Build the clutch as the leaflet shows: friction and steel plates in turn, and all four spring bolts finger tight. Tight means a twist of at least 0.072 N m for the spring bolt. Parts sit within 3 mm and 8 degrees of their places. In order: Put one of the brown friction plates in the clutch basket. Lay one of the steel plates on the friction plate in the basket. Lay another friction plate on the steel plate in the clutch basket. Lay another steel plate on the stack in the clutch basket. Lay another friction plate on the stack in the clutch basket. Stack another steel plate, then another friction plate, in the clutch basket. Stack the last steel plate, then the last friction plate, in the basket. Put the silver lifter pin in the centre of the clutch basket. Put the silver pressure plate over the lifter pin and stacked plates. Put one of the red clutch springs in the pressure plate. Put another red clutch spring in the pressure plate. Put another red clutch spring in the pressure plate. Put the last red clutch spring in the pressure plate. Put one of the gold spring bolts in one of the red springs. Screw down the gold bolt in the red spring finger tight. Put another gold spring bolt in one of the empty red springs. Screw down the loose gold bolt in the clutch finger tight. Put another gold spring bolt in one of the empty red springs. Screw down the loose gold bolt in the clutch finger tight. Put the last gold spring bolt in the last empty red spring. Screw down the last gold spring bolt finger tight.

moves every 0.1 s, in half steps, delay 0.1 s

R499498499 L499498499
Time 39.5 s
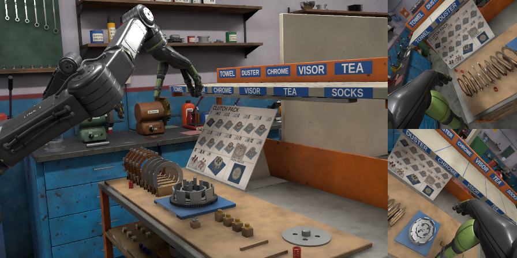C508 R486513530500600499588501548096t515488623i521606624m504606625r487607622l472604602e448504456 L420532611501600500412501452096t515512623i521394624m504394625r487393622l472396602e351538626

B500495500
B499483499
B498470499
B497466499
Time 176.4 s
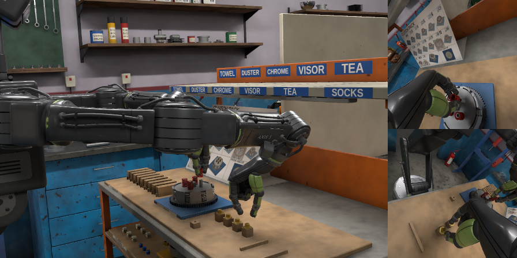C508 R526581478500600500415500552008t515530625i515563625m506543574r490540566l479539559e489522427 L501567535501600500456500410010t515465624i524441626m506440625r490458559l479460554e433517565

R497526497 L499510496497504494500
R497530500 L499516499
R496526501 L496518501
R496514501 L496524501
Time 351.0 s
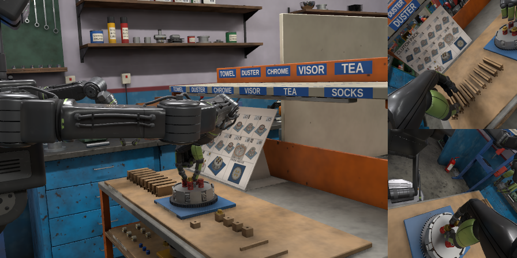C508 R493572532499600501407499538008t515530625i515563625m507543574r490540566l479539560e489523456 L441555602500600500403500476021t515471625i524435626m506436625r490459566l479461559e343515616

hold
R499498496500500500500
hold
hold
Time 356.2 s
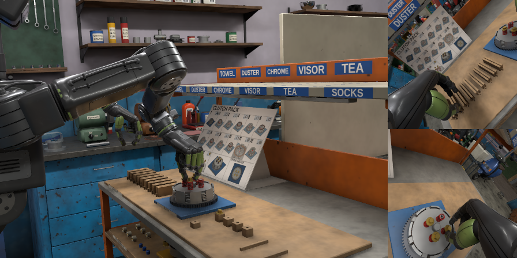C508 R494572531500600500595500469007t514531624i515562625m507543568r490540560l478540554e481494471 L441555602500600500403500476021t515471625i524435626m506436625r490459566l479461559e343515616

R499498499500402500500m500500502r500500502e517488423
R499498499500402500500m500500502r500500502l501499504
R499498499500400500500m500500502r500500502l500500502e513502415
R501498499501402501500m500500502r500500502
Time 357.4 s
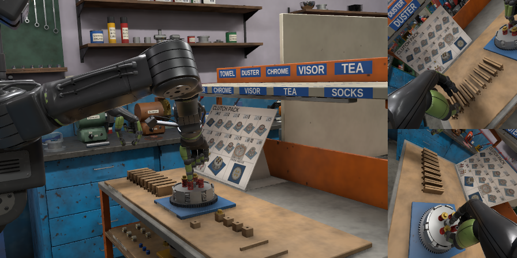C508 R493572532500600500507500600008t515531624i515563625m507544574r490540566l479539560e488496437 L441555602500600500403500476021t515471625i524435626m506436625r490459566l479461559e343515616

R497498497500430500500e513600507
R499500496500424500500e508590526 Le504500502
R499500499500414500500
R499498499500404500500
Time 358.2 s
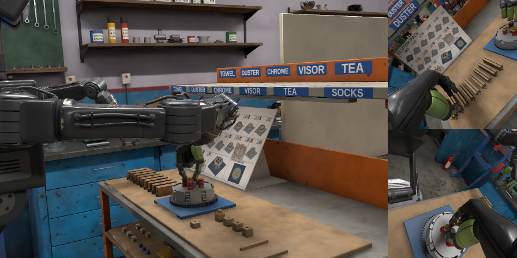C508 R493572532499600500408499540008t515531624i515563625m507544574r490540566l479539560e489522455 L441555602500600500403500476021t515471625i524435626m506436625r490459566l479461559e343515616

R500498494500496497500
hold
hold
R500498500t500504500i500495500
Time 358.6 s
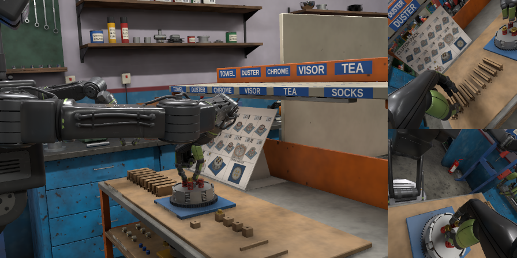C508 R493572531500600500407500536008t515531624i515563625m507544574r490540566l479539560e489522458 L441555602500600500403500476021t515471625i524435626m506436625r490459566l479461559e343515616

hold
Ri500495500
Rt500503500i501494500
Rt500499500i501494500
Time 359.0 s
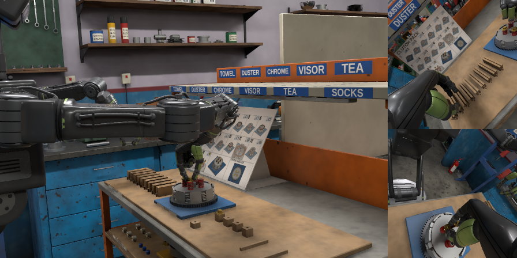C508 R493572532500600500407500536002t515534624i516558626m507544574r490540566l479539560e489522458 L441555602500600500403500476021t515471625i524435626m506436625r490459566l479461559e343515616

Ri501493499
R500498497500506500500t501504499i501494498
R500500497500532500500t501511497i502488495m500500497r500500497l500500498e505498468
R502500496500560500500t502517495i503483493l501500497
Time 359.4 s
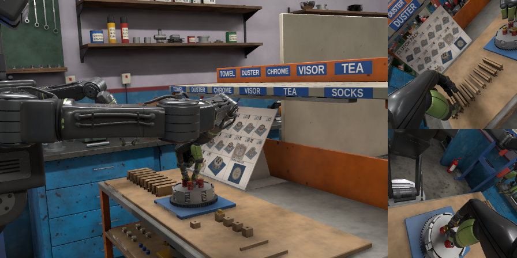C508 R493572532500600500411500546000t515534624i516555626m507544574r490540565l478539559e489522455 L441555602500600500403500476021t515471625i524435626m506436625r490459566l479461559e343515616

R503500494500584500500t502517494m500500497r500500497e509490420
R502500496501598499500i503483493m500500497r500500497l501501497
R502500496501594499500m500500497r500500497e502470426
R500500497501584501500m500500497r500500497l500500498 Le499492499
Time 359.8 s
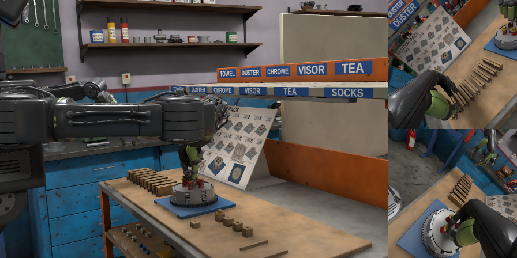C508 R493572532501600499451501587000t514536624i516555626m507544570r490540562l479540556e491520442 L441555602500600500403500476021t515471625i524435626m506436625r490459566l479461559e343515616

R500500497501576501500t503515495m500500497r500500497l500500498
R500500497501572499500
R499500496501568499500m500500497r500501497l500501498
R499500496500566500500e499486499
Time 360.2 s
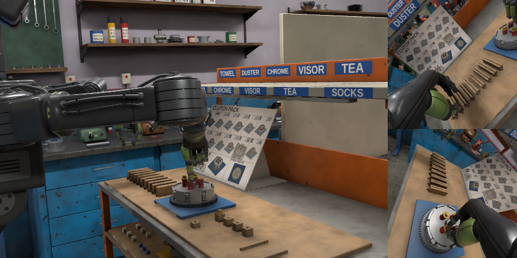C508 R494572532500600500512500599000t514535624i517555626m507544566r490540558l479540553e490509433 L441555602500600500403500476021t515471625i524435626m506436625r490459566l479461559e343514616

R499500496499570501500m500500497l500501498
R499500496500574500500m500501498r499501499
R499500496501580499500
R497500497500592500500
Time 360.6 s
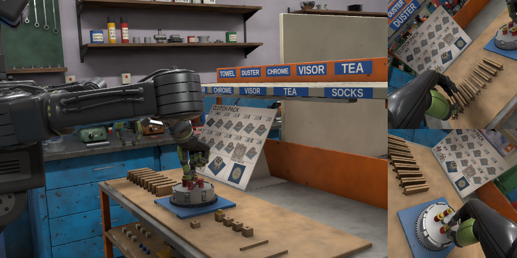C508 R494572531500600500556500583000t514535624i517555626m507545563r490542556l478541551e490509435 L441555602500600500403500476021t515471625i524435626m506436625r490459566l479461559e343514616

R497500497500602500500r500502499
R497500497500606500500e497502589
R497500497500606500500
R499500499499606501500e485510594
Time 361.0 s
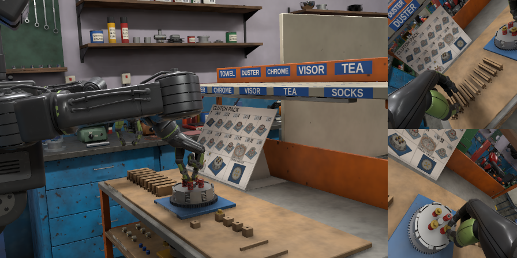C508 R494572531500600501599500511000t514535624i517554626m507545563r490543556l478541551e489510454 L441555602500600500403500476021t515471625i524435626m506436625r490459566l479461559e343514616

R497500497499604501500e477494597
R496500498497604500500t506517494e470480593
R496502498499606501500e464472587
R496502498499604501500e459464581
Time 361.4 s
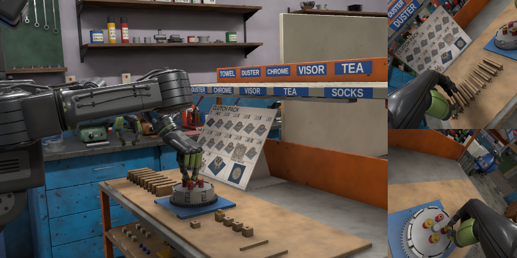C508 R494572531500600500583500444000t513535624i517554626m507545563r490543556l478541551e485508469 L441555602500600500403500476021t515471625i524435626m506436625r490459566l479461559e343514616

R497500500499606501500e459476573
R497500500500606503500e466498557
R497500500501588501500
R497500500501548501500
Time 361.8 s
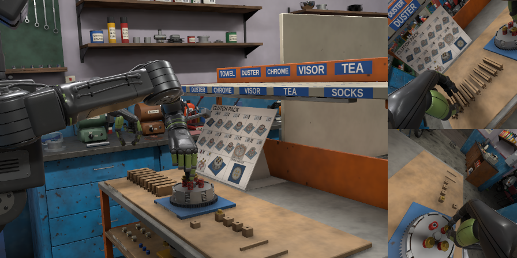C508 R493572531501600500520500402000t513536624i517555626m507545563r490543556l478541551e478503484 L441555602500600500403500476021t515471625i524435626m506436625r490459566l479461559e343514616

R499500499
hold
Rt507516494i502484493
Rt504510497i501490496
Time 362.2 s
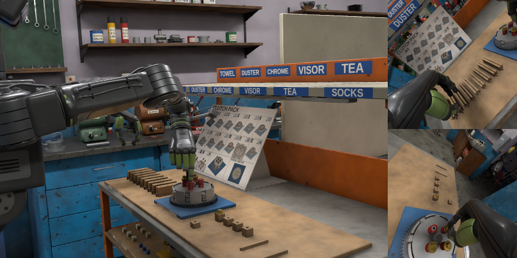C508 R493572531501600500507500400000t513536624i516555626m507545563r490543556l478541551e477505485 L441555602500600500403500476021t515471625i524435626m506436625r490459566l479461559e343514616

Rt501502500i501498500
Rt499498500i500501500
Rt500496500i500503500
Rt501494500i500507499m500500502r500499501l500499501
Rt501494500i499508499m500501504r500499502l501498503
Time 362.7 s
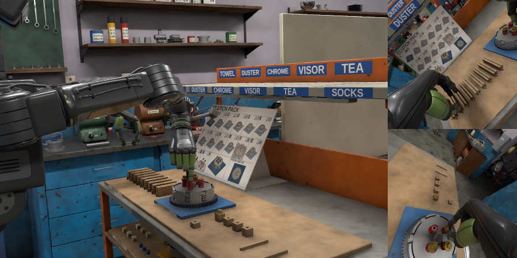C508 R493572531501600500507500400003t513533624i516557626m507545563r490543556l478541551e477505485 L441555602500600500403500476021t515471625i524435626m506436625r490459566l479461559e343514616

Rt501499500m500500505r500498506l501498505
Rt501501500i499501500m500498507r500499504
R497496497500498500500r500499506
R499496499500492500500m500499504r500499505l500500502
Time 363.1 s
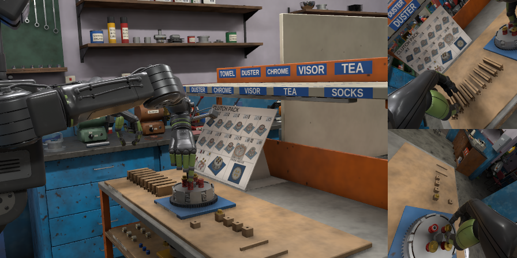C508 R493572531500600500507500400010t514530624i515565625m507545569r490541561l479539555e477505485 L441555602500600500403500476021t515471625i524435626m506436625r490459566l479461559e343514616

R500496497500474500500r500499503
R500496497500440500500m499500502r500500502l500500502e503472483
R502496496500412500500
R500496497500402500500l500500502
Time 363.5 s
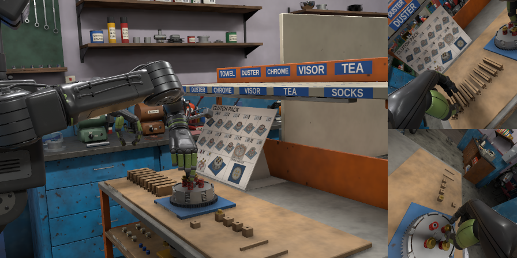C508 R493572531500600500530500405008t514530624i515563625m507543573r490540565l478539558e477502484 L441555602500600500403500476021t515471625i524435626m506436625r490459566l479461559e343514616

R500496497500400500500e515464452
R500498497500402500500
R500498497500402500500e518472438
R500498497500400500500
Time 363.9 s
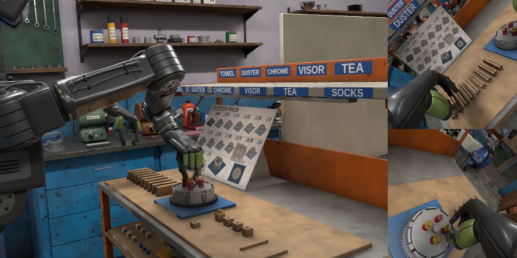C508 R494572531500600500588500452008t514530624i515563625m506543574r490541566l478539559e481494473 L441555602500600500403500476021t515471625i524435626m506436625r490459566l479461559e343514616

R500498497500400500500e519484421
R499498499501400501500
R499496499501402501500e515500417
R501498499501402501500
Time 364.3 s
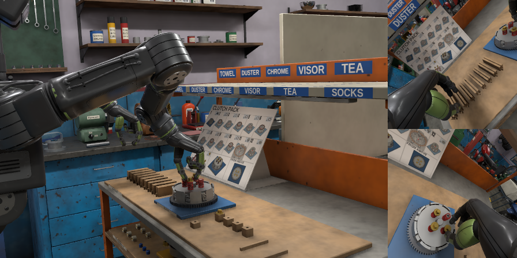C508 R493572531500600499596500527008t514530624i515563625m506543574r490541566l478539559e485491456 L441555602500600500403500476021t515471625i524435626m506436625r490459566l479461559e343514616

R501498499503406500500e506504431
R501500499503420500500
R501498499500434500500e496490479
R500498497499438501500
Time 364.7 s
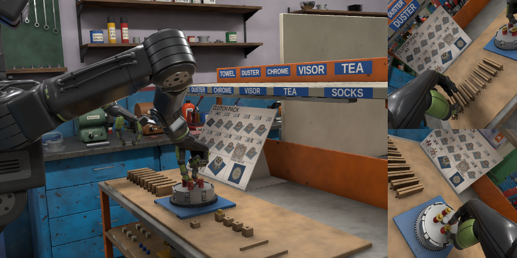C508 R493572531500600500556500583008t514530624i515563625m506543574r490541566l478539559e486491441 L441555602500600500403500476021t515471625i524435626m506436625r490459566l479461559e343514616

R500496500501444501500
R500496500503446500500e515552475
R501498499501448499500e520582472
R502500496500444500500e519594482
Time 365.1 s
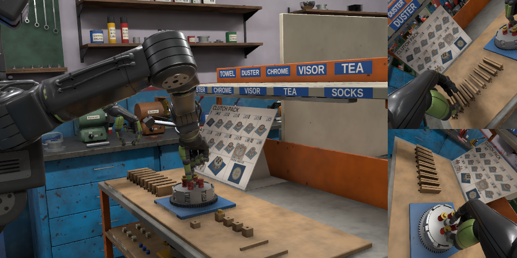C508 R493571532500600500511500599008t514530624i515563625m506543574r490541566l478539559e488499436 L441555602500600500403500476021t515471625i524435626m506436625r490459566l479461559e343514616

R499498496500434500500e514598498
R499498496500426500500e510596516
R499500496500418500500
R499500499500408500500
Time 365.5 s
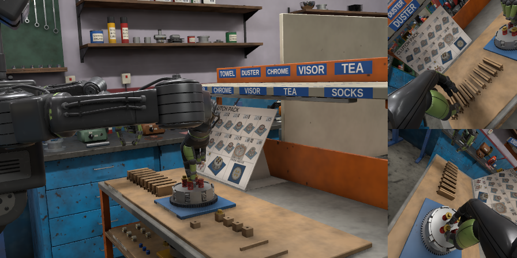C508 R493571532500600500468500595008t514530624i515563625m506543574r490541566l478539559e490515436 L441555602500600500403500476021t515471625i524435626m506436625r490459566l479461559e343514616

R497498500501400499500
R496500498500400500500
R496500498500426500500
R497498500500466500500
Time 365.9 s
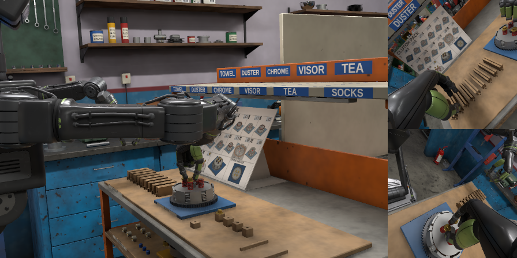C508 R493572532500600500413499550008t514530624i515563625m506543574r490541566l478539559e490522453 L441555602500600500403500476021t515471625i524435626m506436625r490459566l479461559e343514616

R500498497499492499500
hold
hold
hold
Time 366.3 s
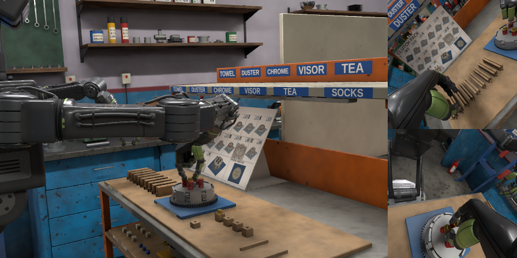C508 R493572532499600500407499536008t514530624i515563625m506543574r490541566l478539559e489522458 L441555602500600500403500476021t515471625i524435626m506436625r490459566l479461559e343514616

Rt501503500i501496500
hold
Rt500503500i500496500
Rt500503500i500496500
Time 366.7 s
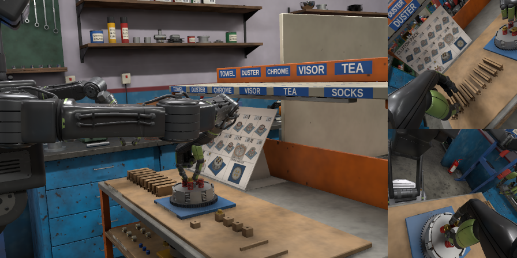C508 R493572532500600500407500536004t515533624i516561625m506543574r490541566l478539559e489522458 L441555602500600500403500476021t515471625i524435626m506436625r490459566l479461559e343514616

Ri500496500
Rt500503500i500495500
Rt501500500i500499500
R499498496t501506498i501493497m500500499r500500499l501500499
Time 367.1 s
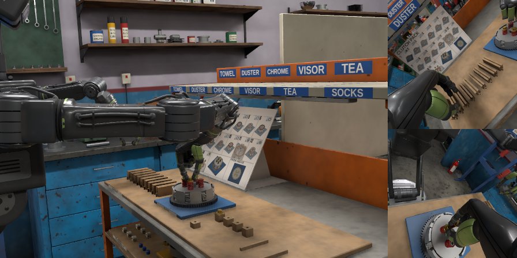C508 R493572532500600500407500536001t515534624i516557626m506543574r490541566l478539559e489522458 L441555602500600500403500476021t515471625i524435626m506436625r490459566l479461559e343514616

Rt501513496i502487495m501500497r500500497l501500497
Rt502516494i503484493
Rm500500497r500500497l501500497
Rt502516495i503484494m500500497r500500497
R500498497501506499500t502515495m500500497r500500497l501501498
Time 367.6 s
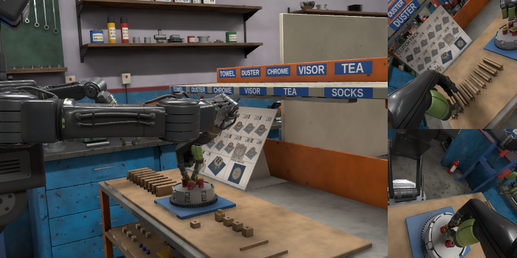C508 R493572532500600500407500536000t515536623i516555625m506543570r490540562l479539556e489522458 L441555602500600500403500476021t515471625i524435626m506436625r490459566l479461559e343514616

R500498497501534499500m500500497r500500497l500500498
R500500497500564500500i502484493m500500497r500500497l500500498e510494438
R502500496500584500500
R500500497500594500500m500500497r500501498l500501498
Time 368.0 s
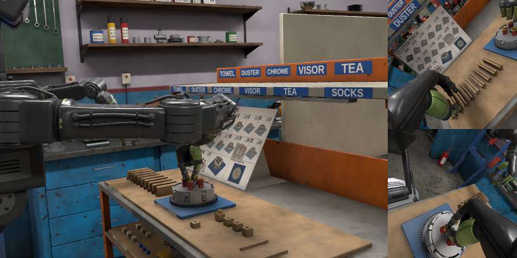C508 R493572532500600500419500558000t515536624i517555625m507544567r490540559l479539554e490522450 L441555602500600500403500476021t515471625i524435626m506436625r490459566l479461559e343514616

R500500497500590500500e500474431
R500500497501586499500e498456452
R500500497501578499500t503515495m500501498r499501499l500501499
R500500497503570500500
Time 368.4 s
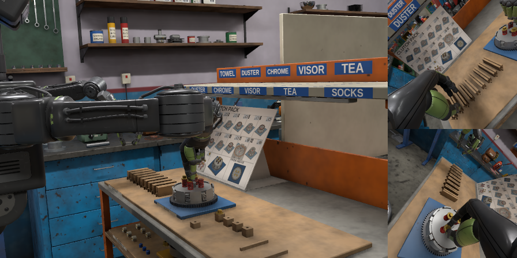C508 R493572532500600499474501597000t514536624i516555625m507544564r491541557l479540552e490515436 L441555602500600500403500476021t515471625i524435626m506436625r490459566l479461559e343514616

R500500497501566501500
R499500496500568500500r500501499l500501500e499484501
R499500496500572500500
R500498497500576500500
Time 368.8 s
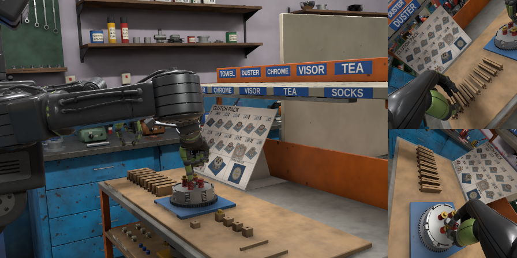C508 R493572532500600500525500597000t514536624i516555625m507545563r490542556l478541551e490509433 L441555602500600500403500476021t515471625i524435626m506436625r490459566l479461559e343515616

R500500497500586500500
R499500496500596500500
R497500497500600500500
R499500499500602500500
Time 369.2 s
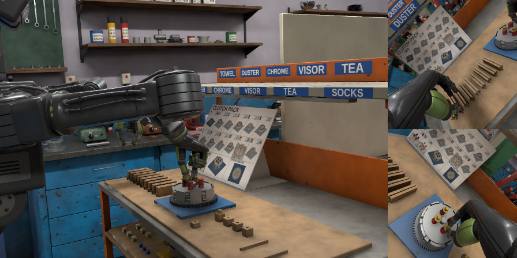C508 R494572531499600500578500562000t514536624i516555625m507545563r490542556l478542551e490509441 L441555602500600500403500476021t515471625i524435626m506436625r490459566l479461559e343515616

R500500497499602499500e489506599
R499500499499602499500t505516494i503486494
R497500497499602501500e478498590
R497500497499602501500e470476590
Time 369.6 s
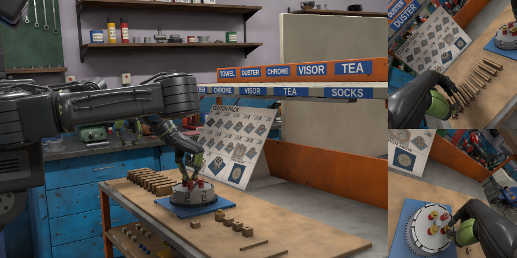C508 R494572531500600501600500490000t513535624i517555625m507545563r490542556l478542551e488511460 L441554602500600500403500476021t515471625i524435626m506436625r490459566l479461559e343514616

R499500499499602501500e466468583
R497500500499602501500e460466580
R497500500499602501500e460476571
R499500499500600500500t507516494e465490559
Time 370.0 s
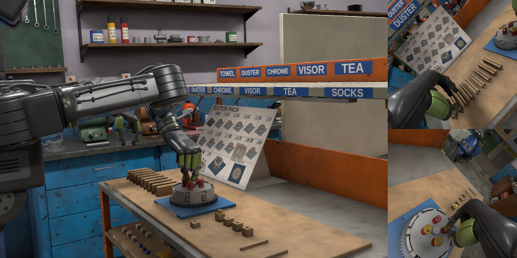C508 R493572531500600500557500418000t513536623i518555625m507545563r490542556l478542551e479503481 L441555602500600500403500476021t515471625i524435626m506436625r490459566l479461559e343514616

R499498499501568501500e477494536
R500498500501526501500
hold
Rt508515495
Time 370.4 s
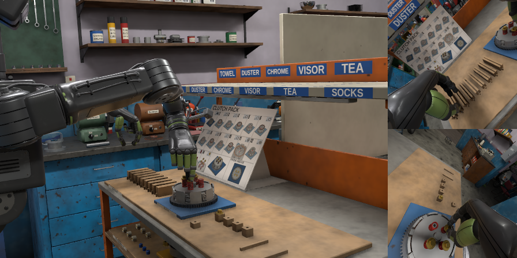C508 R493572531501600500521500402000t513537623i518556625m507545563r490543556l478542551e477502485 L441555602500600500403500476021t515471625i524435626m506436625r490459566l479461559e343514616

Rt507513496i501487495
Rt503505498i500494498
Rt499500500i500501500
Rt499498500i500503500
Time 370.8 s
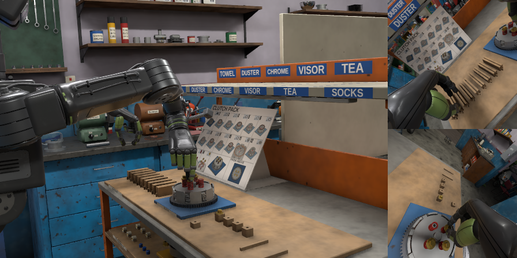C508 R493572531501600500520500402000t514536623i518556625m507545563r490542556l478542551e477502485 L441555602500600500403500476021t515471625i524435626m506436625r490459566l479461559e343514616

Rt500497500i500503500
hold
hold
Rt501499500i499502500m500499504r500498502l500499501
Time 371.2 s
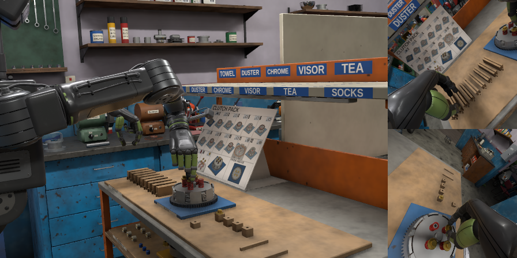C508 R494572531500600500520500402004t513533623i518559625m507545563r490543556l478542551e477502485 L441555602500600500403500476021t515471625i524435626m506436625r490459566l479461559e343514616

Rt502499501i499503500m500499506r500498506l500500503
R499496496500496500500t502498501i498503500m500500507l500499504
R499496496500488500500m500500504l501498506
R500496497500456500500r500500502
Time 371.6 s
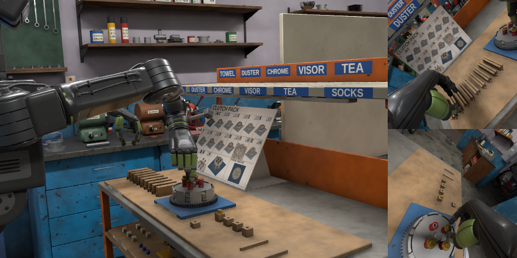C508 R493572531500600500523500403007t514531624i516563625m507544569r490540562l478541555e477502485 L441555602500600500403500476021t515471625i524435626m506436625r490459566l479461559e343514616

R500496497500418500500m500500502r500500502
R500498497500400500500r500500502l500500502e512460458
R500498497500396500500m500500502r500500502
R500498497500394500500m499500502r500500502
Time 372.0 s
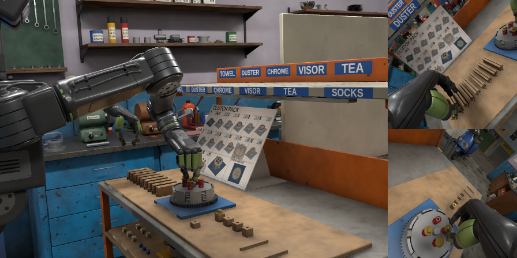C508 R494572531500600500582500442007t515531624i515563625m507544572r490540564l478539559e480494475 L441555602500600500403500476021t515471625i524435626m506436625r490459566l479461559e343514616

R500496497500396500500m499500502e530494421
R500496497500396500500m500500502
R501498499500396500500e522496413
R500498500500396500500
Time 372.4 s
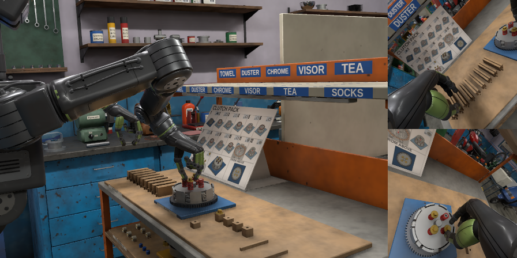C508 R494572531500600499600500509007t515531624i515563625m506543574r490540566l478539559e484493462 L441555602500600500403500476021t515471625i524435626m506436625r490459566l479461559e343514616

R499498499501396501500e513504410
R500498497501406501500
R500498497501414501500e503502442
R501500499501422501500
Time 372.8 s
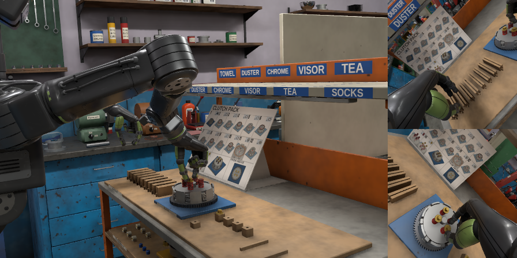C508 R493572531500600499560501580007t515531624i515563625m507543574r490540566l478539559e487493441 L441555602500600500403500476021t515471625i524435626m506436625r490459566l479461559e343514616

R501498499501432501500
R501498499501442501500
R503498500500446500500
R501500499500444500500e515568483
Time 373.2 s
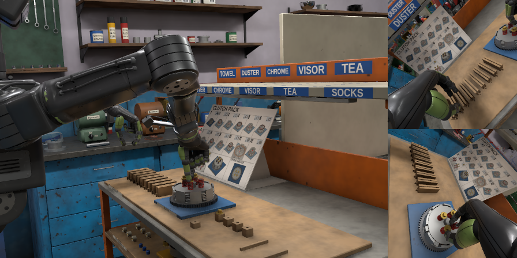C508 R493572532500600499517501599007t515531624i515563625m507543574r490540566l478539559e488495437 L441555602500600500403500476021t515471625i524435626m506436625r490459566l479461559e343514616

R499500499500438500500e517596486
R500500494501434501500e511596495
R500498497503442500500e507578510
R497500497503466500500
